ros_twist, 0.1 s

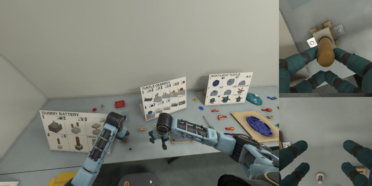R 333 -141 109, 0 0 -100, -1 100 0, 48, tips 19 -32 130, 19 32 131, -19 32 131, -19 -32 131. L 368 94 102, 0 0 -100, -42 -91 0, 15, tips 18 15 129, 19 -16 130, -19 -5 127, -19 4 127. Base. Camera 133 -7 743, 70 -5 -72, -8 -100 0

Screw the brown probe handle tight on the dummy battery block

right_twist: {linear: {x: 0.000, y: 0.000, z: 0.000}, angular: {x: 0.00, y: 0.00, z: 0.00}}
right_gripper: {position: 0.049}
right_thumb: {thumb_x: 0.000, thumb_y: 0.000, thumb_z: 0.000}
right_index: {index_x: 0.000, index_y: 0.000, index_z: 0.000}
right_middle: {middle_x: 0.000, middle_y: 0.000, middle_z: 0.000}
right_ring: {ring_x: 0.000, ring_y: 0.000, ring_z: 0.000}
left_twist: {linear: {x: 0.032, y: 0.027, z: -0.001}, angular: {x: 0.03, y: -0.02, z: -2.17}}
left_gripper: {position: 0.000}
left_thumb: {thumb_x: 0.009, thumb_y: 0.010, thumb_z: 0.007}
left_index: {index_x: 0.000, index_y: -0.005, index_z: 0.010}
left_middle: {middle_x: 0.000, middle_y: -0.014, middle_z: 0.005}
left_ring: {ring_x: 0.000, ring_y: 0.009, ring_z: 0.010}
cmd_vel: {linear: {x: 0.000, y: 0.000}, angular: {z: 0.00}}
